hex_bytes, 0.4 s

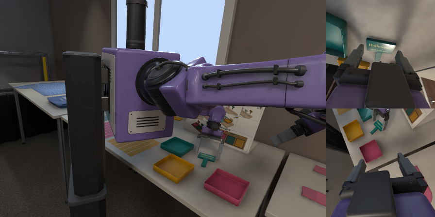R 406 227 527, -35 77 54, 84 0 55, 94. L 251 444 776, -14 94 -31, 92 0 -40, 94. Base. Camera 473, 2 29 96, 100 -8 0

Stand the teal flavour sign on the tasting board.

80080080080080080000082C804863800800800000800800800
